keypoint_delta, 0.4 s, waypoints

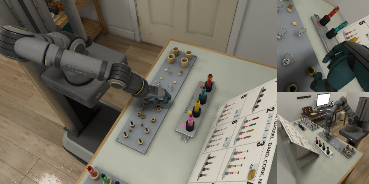R -16 746 486, 0 100 0, 100 0 2, 14, tips 14 20 90, 14 58 91, 5 36 62. Base. Camera 1636, -9 80 59, 99 12 0

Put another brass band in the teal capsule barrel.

R501533503505500500496500500t500500500i500500500m500500500 B500500500
